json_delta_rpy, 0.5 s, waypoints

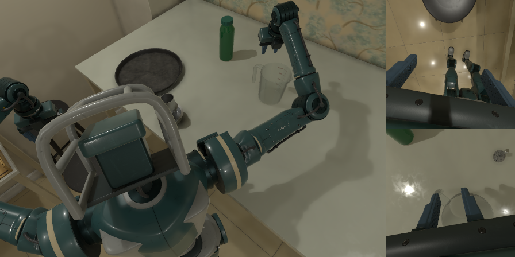R 386 -621 209, 35 -19 -92, -40 -92 3, 36. L 419 229 182, 0 0 -100, 0 -100 0, 110. Base. Camera -226 -48 812, 56 -19 -81, -43 -90 -8

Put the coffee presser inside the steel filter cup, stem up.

{"right": {"position": {"x": -13.5, "y": -142.1, "z": -19.0}, "rotation": {"roll": -2.3, "pitch": -7.3, "yaw": -7.4}}, "left": {"position": {"x": 0.0, "y": -0.1, "z": 0.0}, "rotation": {"roll": 0.1, "pitch": 0.0, "yaw": -0.1}}, "base": {"forward": -0.1, "left": 0.1, "turn_left": 0.0}}
